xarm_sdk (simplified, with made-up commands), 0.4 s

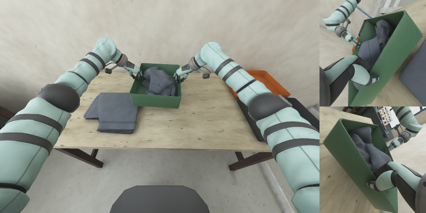R 667 -115 945, 25 -3 -97, 10 100 0, 0, tips 14 36 104, 18 45 105, 3 46 104. L 690 131 945, 26 -2 -96, 10 100 0, 0, tips 14 -33 104, 18 -43 106, 6 -43 105. Base. Head 0 40. Camera 170 0 1321, 64 0 -77, 0 -100 0
right.set_servo_cartesian([666.9, -114.8, 944.5, -179.8, 14.5, 174.6])
right.set_gripper_position(0)
right.move_thumb(13.5, 36.1, 103.5)
right.move_index(18.1, 45.5, 105.4)
right.move_middle(3.0, 46.5, 104.5)
left.set_servo_cartesian([689.5, 131.1, 944.9, 179.8, 15.3, 174.4])
left.set_gripper_position(0)
left.move_thumb(13.8, -33.4, 104.0)
left.move_index(17.8, -42.7, 105.5)
left.move_middle(6.5, -43.2, 105.3)
base.move(0.0, 0.0, 0.0)
head.move(0.0, 40.0)

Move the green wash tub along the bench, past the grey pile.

right.set_servo_cartesian([665.9, -114.8, 946.0, -179.7, 14.6, 174.6])
right.move_thumb(16.6, 60.4, 90.4)
right.move_index(16.4, 26.4, 95.6)
right.move_middle(3.6, 39.4, 101.1)
left.set_servo_cartesian([688.6, 131.7, 946.4, 179.7, 15.3, 174.4])
left.move_thumb(17.2, -60.5, 89.9)
left.move_index(15.1, -23.1, 94.8)
left.move_middle(3.8, -38.0, 103.3)
base.move(1.0, 9.8, 0.0)
